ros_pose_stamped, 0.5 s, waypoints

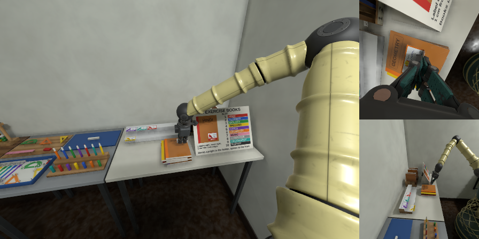R 664 -359 132, 27 -9 -96, -90 33 -29, 0. Base. Head -29 28. Camera 129 -45 607, 77 -43 -47, -48 -88 0
pose: {position: {x: 0.6640, y: -0.3589, z: 0.1317}, orientation: {x: -0.566, y: 0.812, z: -0.117, w: 0.086}}
gripper: {position: 0.0003}
base: {forward: 0.0000, left: 0.0000, turn_left: 0.000}
head: {pan: -0.505, tilt: 0.490}

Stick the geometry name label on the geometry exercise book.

pose: {position: {x: 0.6597, y: -0.3592, z: 0.1193}, orientation: {x: -0.564, y: 0.811, z: -0.129, w: 0.089}}
gripper: {position: 0.0000}
base: {forward: -0.0001, left: 0.0000, turn_left: -0.001}
